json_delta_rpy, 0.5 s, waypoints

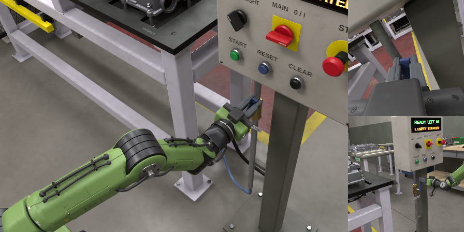R 728 -96 845, 100 0 1, 0 -96 -28, 17. Camera 103 -511 1605, 42 54 -73, 70 -71 -11

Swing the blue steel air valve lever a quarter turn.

{"arm": {"position": {"x": 0.2, "y": 26.9, "z": -2.4}, "rotation": {"roll": -16.8, "pitch": 0.8, "yaw": -0.1}, "grip": 0.00}}
